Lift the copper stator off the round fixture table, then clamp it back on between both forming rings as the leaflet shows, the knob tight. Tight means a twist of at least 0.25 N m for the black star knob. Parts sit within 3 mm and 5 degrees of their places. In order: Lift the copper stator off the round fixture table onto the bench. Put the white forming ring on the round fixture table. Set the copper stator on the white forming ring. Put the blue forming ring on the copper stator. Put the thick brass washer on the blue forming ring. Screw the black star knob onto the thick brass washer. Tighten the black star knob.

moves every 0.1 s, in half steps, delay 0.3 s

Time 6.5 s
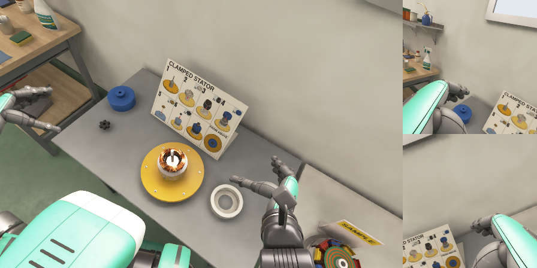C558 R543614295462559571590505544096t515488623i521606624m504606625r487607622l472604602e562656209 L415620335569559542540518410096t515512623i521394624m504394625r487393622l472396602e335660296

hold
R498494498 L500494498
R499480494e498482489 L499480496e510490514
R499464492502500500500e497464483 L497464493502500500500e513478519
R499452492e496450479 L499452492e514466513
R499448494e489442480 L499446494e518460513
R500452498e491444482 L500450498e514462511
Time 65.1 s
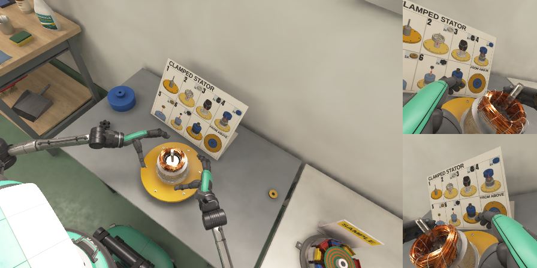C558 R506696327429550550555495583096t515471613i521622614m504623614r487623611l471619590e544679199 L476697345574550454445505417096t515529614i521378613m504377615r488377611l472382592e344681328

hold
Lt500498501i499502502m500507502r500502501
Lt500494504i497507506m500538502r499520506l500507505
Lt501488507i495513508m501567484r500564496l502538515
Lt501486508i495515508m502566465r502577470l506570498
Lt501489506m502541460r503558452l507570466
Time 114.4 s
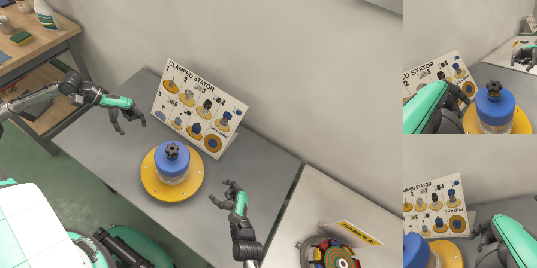C558 R533681305440558556569500573035t515512624i515581625m506544574r490541566l479539559e539639177 L456662350533584457410514458040t515491624i515415625m507456574r490460566l479461560e345655336

L483502507492492497500
L491500503
hold
hold
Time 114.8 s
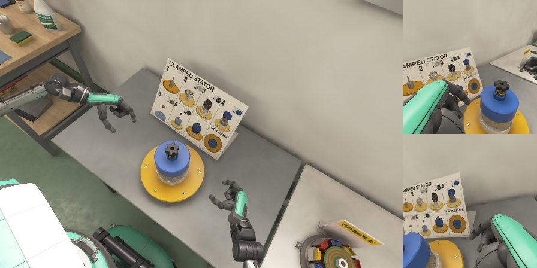C558 R533681304441558556569500573035t515512624i515581625m506544574r490541566l479539559e539639177 L448662353542577452416512446040t515491624i515415625m507456574r490460566l479461560e335653329

hold
hold
hold
hold
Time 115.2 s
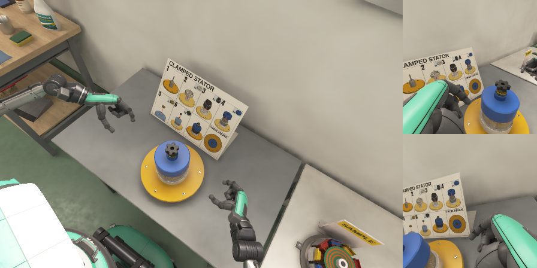C558 R533681305441558556569500573035t515512624i515581625m506544574r490541566l479539559e539639177 L448662353542577452417512446040t515491624i515415625m507456574r490460566l479461560e334652328

hold
hold
hold
hold
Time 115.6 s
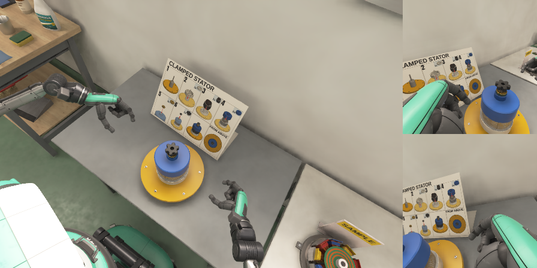C558 R533681305441558556569500573035t515512624i515581625m506544574r490541566l479539559e539639177 L448662353542577452417512446040t515491624i515415625m507456574r490460566l479461560e334652328

done
